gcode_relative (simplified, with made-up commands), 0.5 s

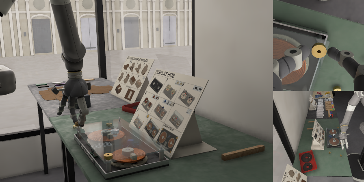R 402 9 937, 0 0 -100, -10 100 0, 31, tips 0 -28 175, 30 125 157, 0 26 178, -30 125 157. Base. Camera -5 -1200 1292, 49 85 -19, 86 -50 -4

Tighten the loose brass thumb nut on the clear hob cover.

G91 G1 X-0.1 Y0.6 Z-0.7 A0.3 B-0.1 C59.7 S31.4
